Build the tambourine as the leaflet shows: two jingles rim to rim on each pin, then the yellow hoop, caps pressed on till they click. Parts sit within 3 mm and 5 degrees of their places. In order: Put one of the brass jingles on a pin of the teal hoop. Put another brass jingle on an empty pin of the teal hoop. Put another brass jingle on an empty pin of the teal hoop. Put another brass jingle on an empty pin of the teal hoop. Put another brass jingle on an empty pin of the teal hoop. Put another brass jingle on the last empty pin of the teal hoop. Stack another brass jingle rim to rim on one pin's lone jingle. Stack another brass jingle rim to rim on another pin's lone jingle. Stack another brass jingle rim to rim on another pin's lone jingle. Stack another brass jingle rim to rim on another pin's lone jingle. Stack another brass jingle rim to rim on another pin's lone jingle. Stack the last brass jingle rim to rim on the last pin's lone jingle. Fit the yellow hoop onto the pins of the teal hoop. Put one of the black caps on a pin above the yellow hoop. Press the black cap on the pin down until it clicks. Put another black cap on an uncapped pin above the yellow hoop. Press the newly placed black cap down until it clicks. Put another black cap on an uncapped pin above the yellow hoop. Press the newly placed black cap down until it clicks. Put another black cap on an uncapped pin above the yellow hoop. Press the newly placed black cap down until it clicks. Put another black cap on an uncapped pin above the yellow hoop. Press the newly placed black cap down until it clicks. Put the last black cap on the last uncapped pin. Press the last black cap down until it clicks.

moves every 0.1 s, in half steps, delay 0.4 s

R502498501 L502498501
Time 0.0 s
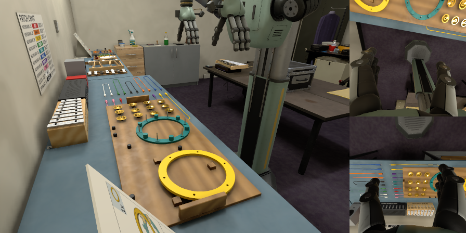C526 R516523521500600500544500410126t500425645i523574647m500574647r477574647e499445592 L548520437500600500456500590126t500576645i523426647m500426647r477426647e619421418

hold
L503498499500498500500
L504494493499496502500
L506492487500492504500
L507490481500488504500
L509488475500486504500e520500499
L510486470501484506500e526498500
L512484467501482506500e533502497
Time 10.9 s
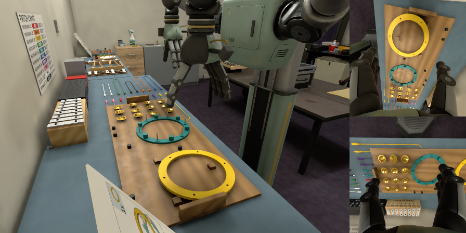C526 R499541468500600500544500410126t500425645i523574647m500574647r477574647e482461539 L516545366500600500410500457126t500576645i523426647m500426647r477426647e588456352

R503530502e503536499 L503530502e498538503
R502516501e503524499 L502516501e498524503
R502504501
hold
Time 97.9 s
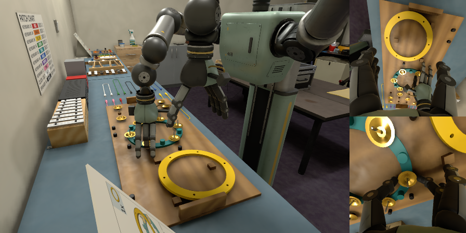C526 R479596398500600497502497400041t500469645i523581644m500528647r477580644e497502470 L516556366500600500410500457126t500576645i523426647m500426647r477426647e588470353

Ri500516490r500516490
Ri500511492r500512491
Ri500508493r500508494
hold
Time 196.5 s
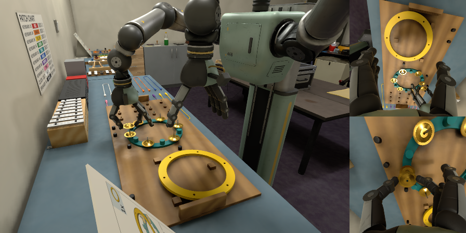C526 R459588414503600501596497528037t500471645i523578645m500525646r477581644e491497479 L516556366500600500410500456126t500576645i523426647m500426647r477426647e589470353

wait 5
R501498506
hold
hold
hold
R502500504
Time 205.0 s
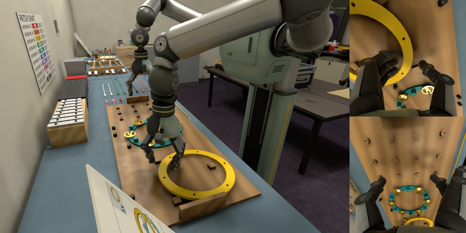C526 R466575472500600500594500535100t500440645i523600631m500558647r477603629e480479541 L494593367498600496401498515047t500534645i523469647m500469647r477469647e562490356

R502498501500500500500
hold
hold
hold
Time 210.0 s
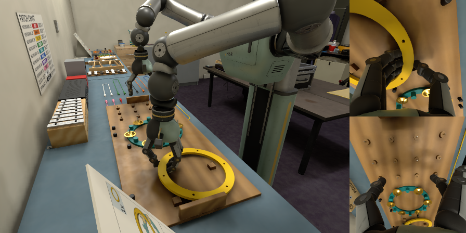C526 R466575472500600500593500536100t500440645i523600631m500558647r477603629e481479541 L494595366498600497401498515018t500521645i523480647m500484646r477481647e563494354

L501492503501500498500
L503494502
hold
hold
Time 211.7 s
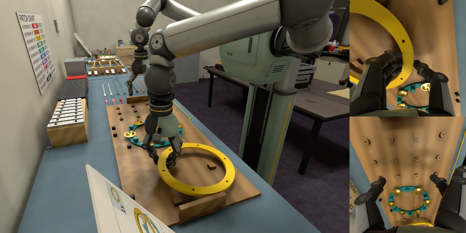C526 R466575472500600500593500536100t500440645i523600631m500558647r477603629e481479541 L493591367500600500401500515018t500520644i523480647m500484647r477480647e562492355

L495480516499500494500
L495482516
L495486516499500494500
L495488516
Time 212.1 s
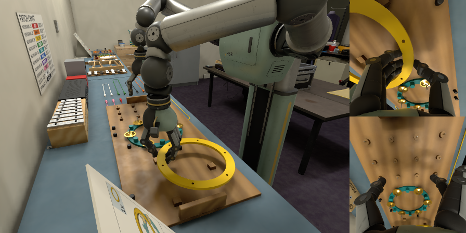C526 R466575472500600500593500536100t500440645i523600631m500558647r477603629e481479541 L493586368503600500401503515018t500520644i523480647m500484647r477480647e561490357

L493490515499500497500
L495490511499500497500
L497492508
L500494507499500497500
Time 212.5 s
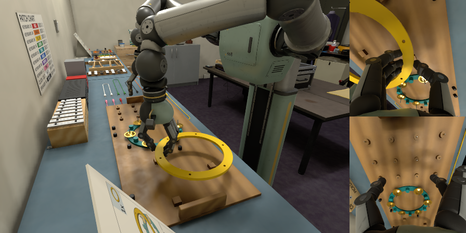C526 R466575472500600500593500536100t500440645i523600631m500558647r477603629e481479541 L491583371506600500401506515018t500520644i523480646m500484646r477480647e557488360

hold
L502498501
hold
hold
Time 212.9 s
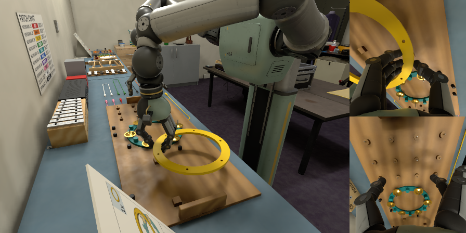C526 R466575472500600500593500536100t500440645i523600631m500558647r477603629e481479541 L490582373508600499401508515018t500520644i523480646m500484646r477480647e555487363

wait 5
L501498503
L497498508
L495498516
L491496521
L487496527
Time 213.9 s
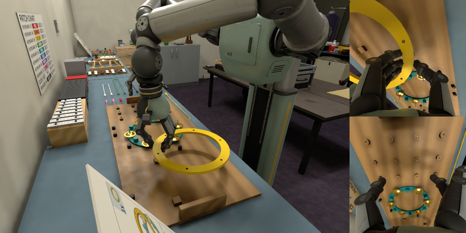C526 R466575472500600500593500536100t500440645i523600631m500558647r477603629e481479541 L490582373508600499401508515018t500520644i523480646m500484646r477480647e554487363

L484496532t500482493m500511496r500514495e477492528
L481496537e475486536
L478496541e472492537
L477496547e469502537
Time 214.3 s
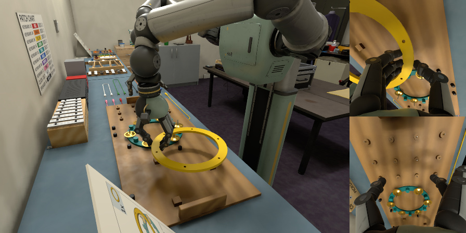C526 R466575472500600500593500536100t500440645i523600631m500558647r477603629e481479541 L488582376508600499401508515018t500520644i523480646m500484646r477480647e553487365

L476496549e469506537
L473496549e467508540
L470496550e466508545
L471498553e467510548
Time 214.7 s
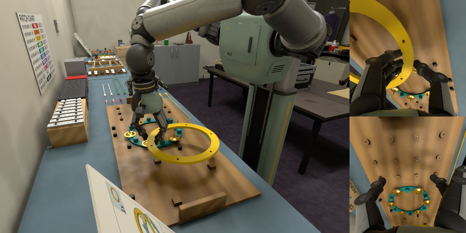C526 R466575472500600500593500536100t500440645i523600631m500558647r477603629e480479541 L483582383508600499401508515018t500520644i523481646m500484646r477480647e548485371

L471500555500498500500e468512550
L470498557
L469496556
L469496556
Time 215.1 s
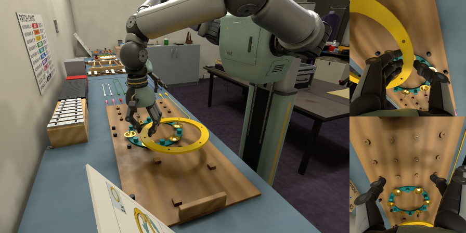C526 R466575472500600500593500536100t500440645i523600631m500558647r477603629e480479541 L477581394508600499401508515018t500520644i523481646m500484646r477480647e541486379

L471496555
L474496552
L476496549
L478496545
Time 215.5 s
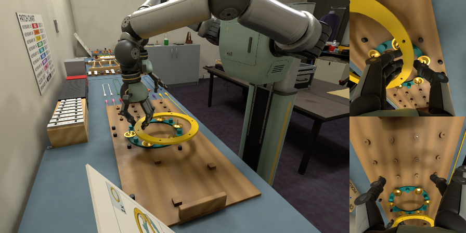C526 R466575472500600500593500536100t500440645i523600631m500558647r477603629e481479541 L470581406508600499401508514018t500520644i523481646m500484646r477480647e535488390

L481496540
L483502534
L487512527
L495518516
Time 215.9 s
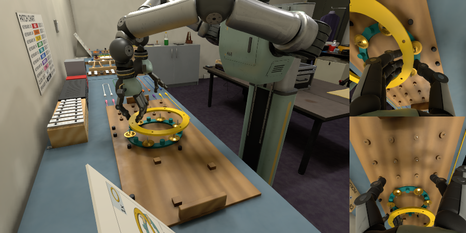C526 R466575472500600500593500536100t500440645i523600631m500558647r477603629e481479541 L464581417508600499401508514018t500520644i523481646m500484646r477480647e529491403

L502520504
L505516496
L507510497
hold
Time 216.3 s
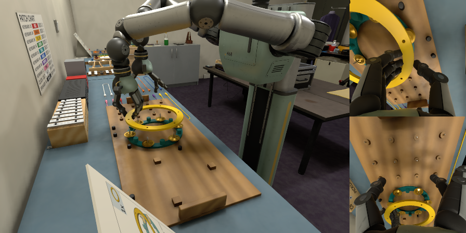C526 R466575472500600500593500536100t500440645i523600631m500558647r477603629e481479541 L458582426508600499401508514018t500520644i523481646m500484646r477480647e526495414

hold
L506498499
Lt500482494i500514495
hold
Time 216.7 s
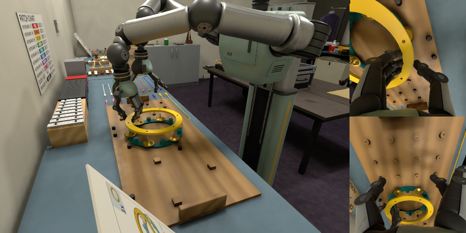C526 R466575472500600500593500536100t500440645i523600631m500558647r477603629e481479541 L458586426508600499401508514018t500520644i523481646m500484646r477480647e526497414

hold
hold
hold
hold
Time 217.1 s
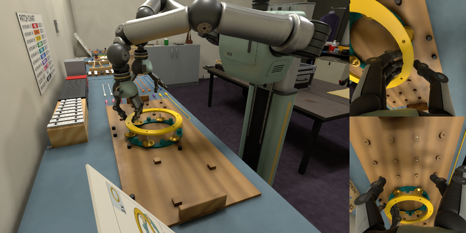C526 R466575472500600500593500536100t500440645i523600631m500558647r477603629e481479541 L458586426508600499401508514018t500520645i523481646m500484646r477480647e526497414

hold
hold
L508498498
L509498497
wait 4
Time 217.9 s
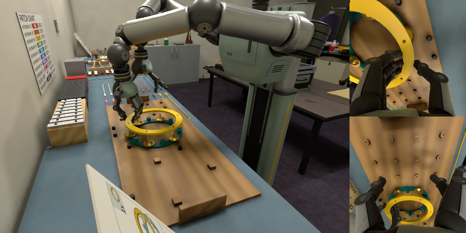C526 R466575472500600500593500536100t500440645i523600631m500558647r477603629e481479541 L458586426508600499401508514018t500521645i523481646m500485646r477480647e526497414

L506500499
L507504497
L507506497
L507506497
L506506499
L506504499
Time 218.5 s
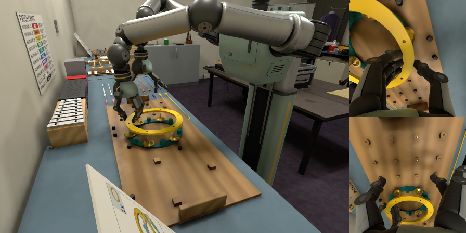C526 R466575472500600500593500536100t500440645i523600631m500558647r477603629e481479541 L458586426508600499401508514018t500521645i523481646m500485646r477480647e526497413

L506502499500498500500
hold
hold
hold
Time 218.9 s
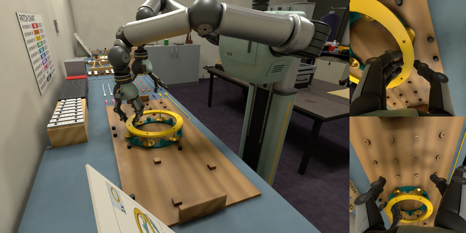C526 R466575472500600500593500536100t500440645i523600631m500558647r477603629e481479541 L458588426508600499401508514018t500521645i523481646m500485646r477480647e526498412

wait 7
L506500499
L506502499
L506502499
L506502499
L506504499
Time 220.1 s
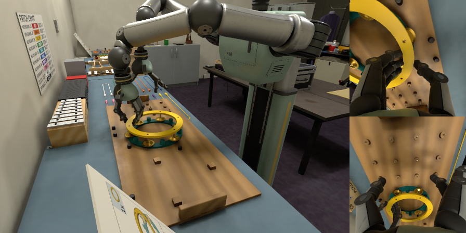C526 R466575472500600500593500536100t500440645i523600631m500558647r477603629e481479541 L459589426508600500401507513018t500521645i523481646m500485646r477480647e526498412

L507506500
L508506498
L506502499
L504500498
